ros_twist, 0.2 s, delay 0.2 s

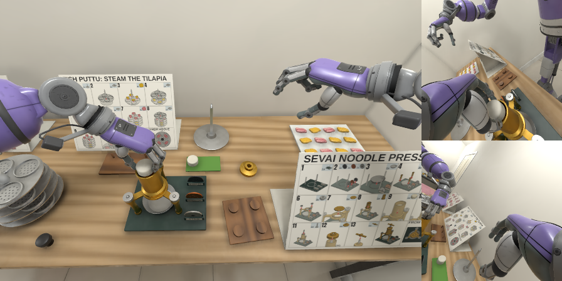R 449 -183 362, 32 38 -87, 56 66 50, 60, tips 15 10 124, 24 85 125, 7 85 125, -10 40 66. L 374 168 219, 0 0 -100, 0 100 0, 36, tips 16 -20 124, 24 -71 125, 6 -70 125, -10 -43 56. Base. Head 0 48. Camera 98 0 621, 67 0 -74, 0 -100 0

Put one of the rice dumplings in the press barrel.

right_twist: {linear: {x: 0.000, y: 0.000, z: 0.000}, angular: {x: 0.00, y: 0.00, z: 0.00}}
right_gripper: {position: 0.059}
right_thumb: {thumb_x: 0.000, thumb_y: 0.000, thumb_z: 0.000}
right_index: {index_x: 0.000, index_y: 0.000, index_z: 0.000}
right_middle: {middle_x: 0.000, middle_y: 0.000, middle_z: 0.000}
right_ring: {ring_x: 0.000, ring_y: 0.000, ring_z: 0.000}
left_twist: {linear: {x: 0.000, y: 0.000, z: 0.000}, angular: {x: 0.00, y: 0.00, z: 0.00}}
left_gripper: {position: 0.039}
left_thumb: {thumb_x: 0.000, thumb_y: 0.014, thumb_z: 0.001}
left_index: {index_x: 0.000, index_y: -0.006, index_z: 0.000}
left_middle: {middle_x: 0.000, middle_y: -0.005, middle_z: 0.000}
left_ring: {ring_x: 0.000, ring_y: 0.000, ring_z: 0.000}
cmd_vel: {linear: {x: 0.000, y: 0.000}, angular: {z: 0.00}}
head: {pan: 0.00, tilt: 0.00}
